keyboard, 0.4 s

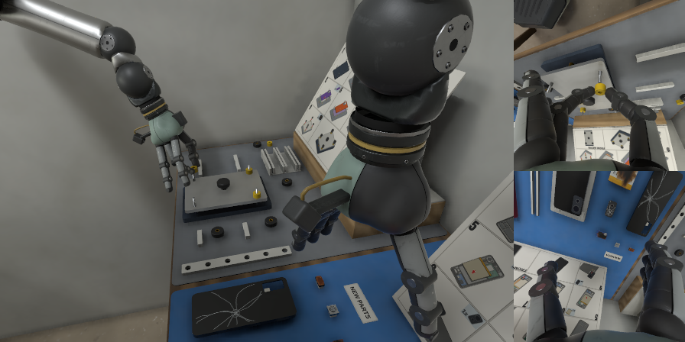R 99 271 226, 0 100 0, -57 0 82, 126, tips 0 -75 145, 23 74 147, 0 74 147, -23 74 147. L -181 381 656, 41 91 -8, 21 0 98, 14, tips 0 18 145, 23 -90 140, 0 -14 147, -23 -83 143. Base. Camera 464, -3 53 85, 100 5 0

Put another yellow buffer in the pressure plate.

L> a1 f9 x13
